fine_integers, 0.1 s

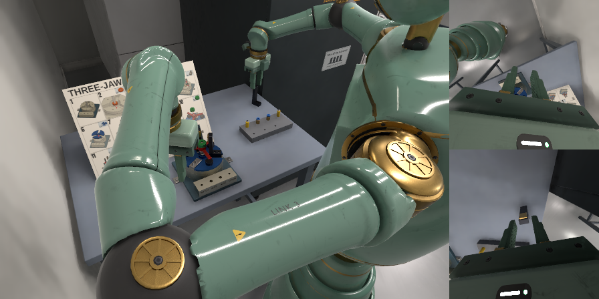R 492 -463 97, 0 1 -100, -30 -95 0, 32. L 400 262 277, -1 0 -100, 96 28 -1, 28. Base. Camera 136 562 685, 33 -67 -67, -90 -44 0
49162,-46323,9713,-31001,4738,47,3235,39965,26231,27705,-18806,-25044,118,2839,0,0,0

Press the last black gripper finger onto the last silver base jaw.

49203,-46327,7762,-31002,4731,14,3235,39973,26235,27701,-18806,-25044,120,2839,-3,-3,2
